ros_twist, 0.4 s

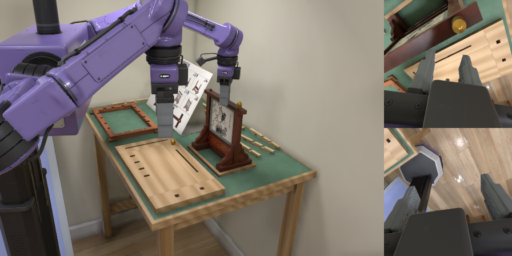R 349 -383 369, 0 0 -100, 0 -100 0, 94. L 580 60 244, 1 0 -100, -33 -94 0, 38. Base. Camera 318 -1022 653, 13 90 -43, 99 -13 3

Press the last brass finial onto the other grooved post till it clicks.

right_twist: {linear: {x: 0.000, y: 0.000, z: 0.000}, angular: {x: 0.00, y: 0.00, z: 0.00}}
right_gripper: {position: 0.094}
left_twist: {linear: {x: -0.127, y: 0.104, z: -0.141}, angular: {x: 0.00, y: 0.00, z: 0.00}}
left_gripper: {position: 0.038}
cmd_vel: {linear: {x: 0.000, y: 0.000}, angular: {z: 0.000}}
